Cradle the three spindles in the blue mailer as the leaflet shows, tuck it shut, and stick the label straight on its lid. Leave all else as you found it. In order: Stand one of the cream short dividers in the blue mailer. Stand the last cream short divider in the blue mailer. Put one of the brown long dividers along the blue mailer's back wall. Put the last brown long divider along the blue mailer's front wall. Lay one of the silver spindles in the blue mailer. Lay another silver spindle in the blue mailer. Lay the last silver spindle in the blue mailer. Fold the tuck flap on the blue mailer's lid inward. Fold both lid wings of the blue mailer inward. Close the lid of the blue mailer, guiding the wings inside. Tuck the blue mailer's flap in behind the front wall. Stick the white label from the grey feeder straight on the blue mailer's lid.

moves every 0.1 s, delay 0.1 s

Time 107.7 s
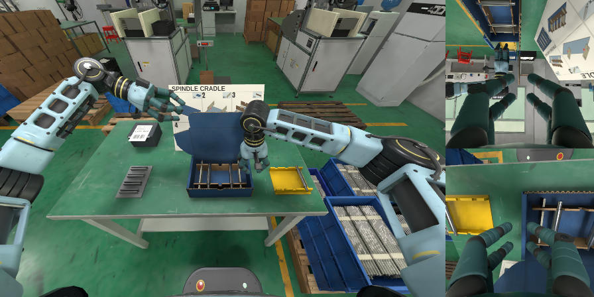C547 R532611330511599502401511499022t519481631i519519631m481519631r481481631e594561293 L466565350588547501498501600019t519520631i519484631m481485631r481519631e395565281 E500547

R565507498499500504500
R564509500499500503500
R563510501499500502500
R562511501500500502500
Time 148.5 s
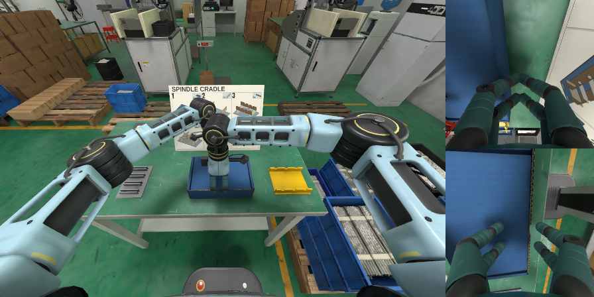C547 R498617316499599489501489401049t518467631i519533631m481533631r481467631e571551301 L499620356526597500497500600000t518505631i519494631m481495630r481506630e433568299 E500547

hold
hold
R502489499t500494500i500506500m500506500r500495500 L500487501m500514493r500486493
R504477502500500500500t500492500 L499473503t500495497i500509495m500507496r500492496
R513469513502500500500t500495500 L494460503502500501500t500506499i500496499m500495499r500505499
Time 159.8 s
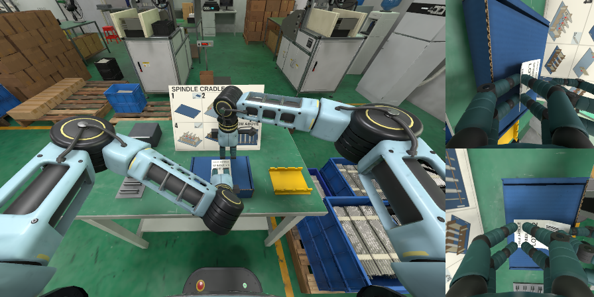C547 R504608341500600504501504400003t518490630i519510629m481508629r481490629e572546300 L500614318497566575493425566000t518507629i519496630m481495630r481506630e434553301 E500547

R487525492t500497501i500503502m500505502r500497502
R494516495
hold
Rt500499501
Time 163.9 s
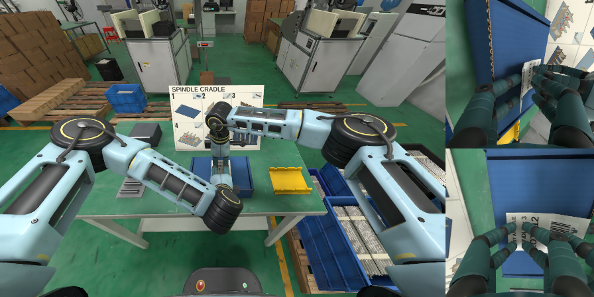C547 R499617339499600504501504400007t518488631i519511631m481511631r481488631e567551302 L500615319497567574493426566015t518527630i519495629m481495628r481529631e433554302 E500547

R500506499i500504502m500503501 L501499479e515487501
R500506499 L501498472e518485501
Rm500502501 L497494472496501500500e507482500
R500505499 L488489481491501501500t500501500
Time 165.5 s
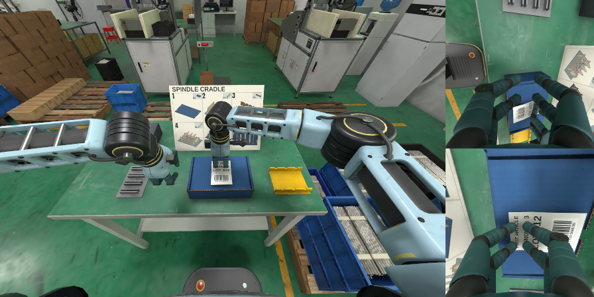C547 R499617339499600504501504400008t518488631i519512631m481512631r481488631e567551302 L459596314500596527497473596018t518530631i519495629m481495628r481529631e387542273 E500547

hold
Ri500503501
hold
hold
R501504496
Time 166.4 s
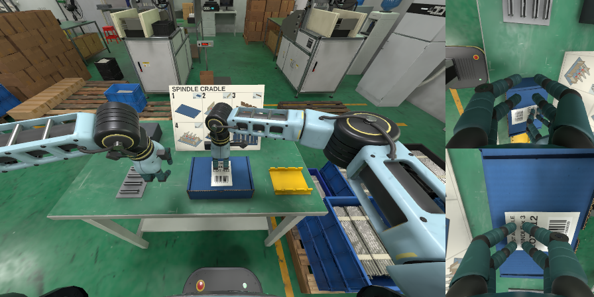C547 R499617336499600505501505400008t518487631i519512631m481511631r481487631e569551301 L455595314500597524497476597018t518530631i519495629m481495628r481529631e386543269 E500547

R501503474i500504502m500504502
R502503474
R502503474
R502503475m500505501 L501500499
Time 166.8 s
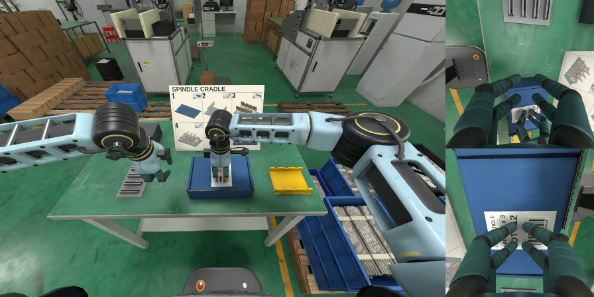C547 R499617328499600505501505400007t518488631i519512631m481511631r481487631e572550301 L455595314500597524497476597018t518530631i519495629m481495628r481529631e385543270 E500547

R501503476
R501503481i500505502
R501503488
hold
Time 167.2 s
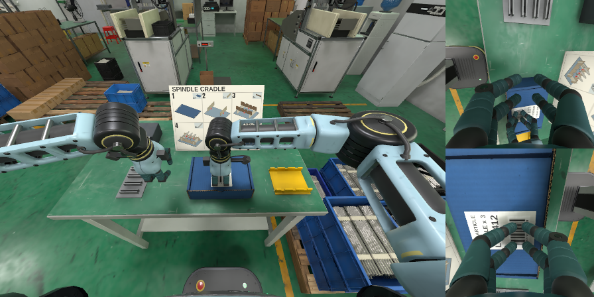C547 R499617321499600505501505400006t518488631i519511631m481512631r481487631e574550301 L455595314500597524497476597018t518530631i519495629m481495628r481529631e385543270 E500547

Ri500506502
hold
Ri500507502
Rm500505502 Lt500498500i500477502m500477503r500499500
R502504497
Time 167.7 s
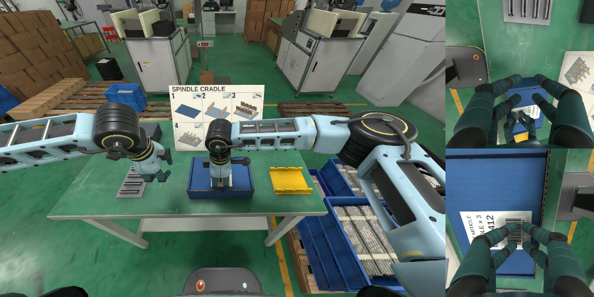C547 R499617320499600505501505400006t518488631i519511631m481512631r481487631e574550301 L455595314500597524497476597022t518529631i519491630m481491629r481529631e386543270 E500547

Ri500507502
Ri500508502 Lr500499500
R502498498
R502488498
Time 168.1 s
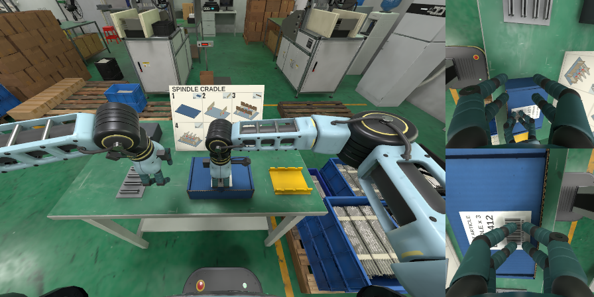C547 R499617319499600505501505400008t518488631i519513631m481512631r481487631e574550301 L455595314500597524497476597039t518528631i519473631m481473631r481529631e386543270 E500547

R505474499
R512461500i500499500m500499500
R525460500i500495499m500497499
R539468501
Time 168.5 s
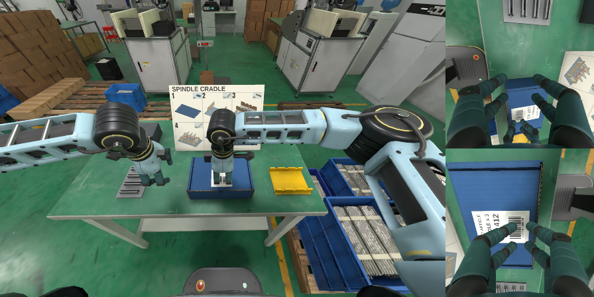C547 R502608319499600505501505400012t518488631i519517632m481515633r481487631e576547300 L455595314500597524497476597039t518528631i519472631m481473631r481528631e386543269 E500547

R551477502i500496499m500497499
R556484503
R558486503
R558487502
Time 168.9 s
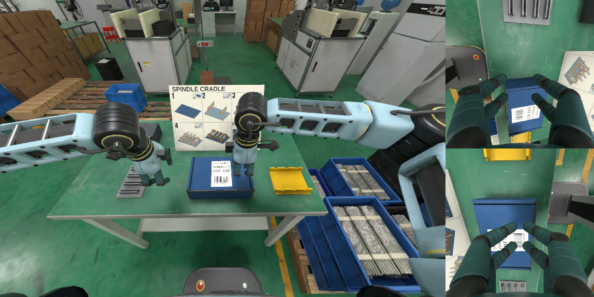C547 R518600320498600505501505400008t518488631i519513631m481512632r481487631e590543295 L455595314500597524497476597039t518528631i519472631m481472631r481528631e385543269 E500547

R556488502
R553489502
R546490502e528498475
R536492502
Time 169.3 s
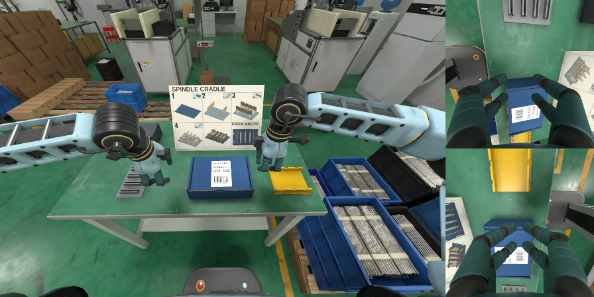C547 R537596322498600505501505400008t518488631i519512631m481512631r481487631e605543285 L455595314500597524497476597039t518528631i519472631m481472631r481528631e385543270 E500547

R524495501
R512497500
hold
hold
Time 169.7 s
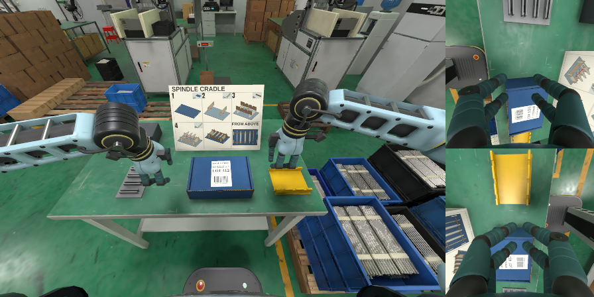C547 R545594322499600505501505400008t518488631i519512631m481512631r481487631e611543279 L455595314500597524497476597039t518528631i519472631m481472631r481528631e385543270 E500547

hold
hold
hold
L500499498
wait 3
Rt500494500i500506499m500506499r500495500
Rt500484500i500516499m500516499r500484500
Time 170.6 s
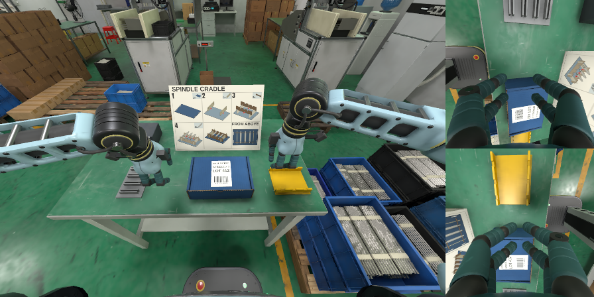C547 R545594322499600505501505400008t518488631i519512631m481512631r481487631e611543279 L455595314500597524497476597039t518528631i519472631m481472631r481528631e385543269 E500547

Rt500485500i500515500m500515500
hold
hold
hold
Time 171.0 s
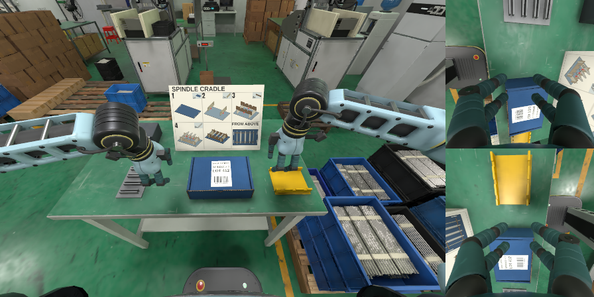C547 R545594322499600505501505400037t518473631i519526631m481526631r481473631e611543279 L455595314500597524497476597039t518528631i519472631m481472631r481528631e385543269 E500547

hold
hold
hold
hold
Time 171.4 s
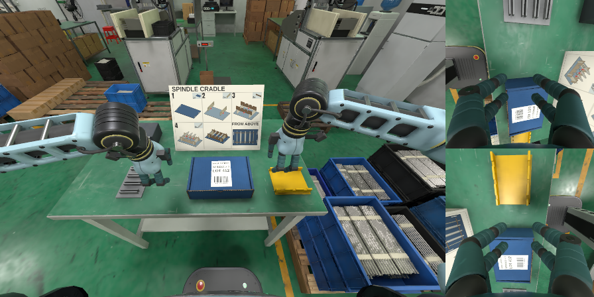C547 R545594322499600505501505400039t518472631i519528631m481527631r481472631e611543279 L455595314500597524497476597039t518528631i519472631m481472631r481528631e385543269 E500547

hold
hold
hold
hold
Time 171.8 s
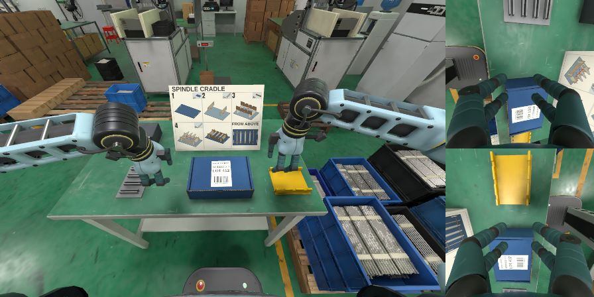C547 R545594322499600505501505400039t518472631i519528631m481527631r481472631e611543279 L455595314500597524497476597039t518528631i519472631m481472631r481528631e385543269 E500547

done
